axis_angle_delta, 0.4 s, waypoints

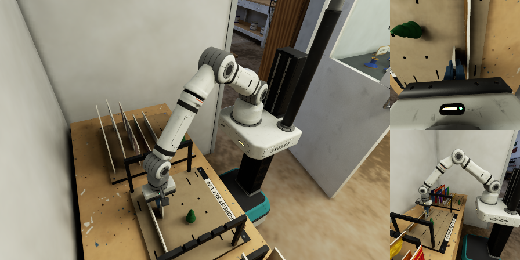R 632 204 69, 0 0 -100, 100 -4 0, 4. Base. Camera 776 647 816, -41 -66 -63, -87 49 6

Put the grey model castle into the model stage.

position: 0.0 -0.1 -0.7; rotation: -0.46 0.45 -0.77 0.1; gripper: 0.0
base: 0.0 0.0 0.0
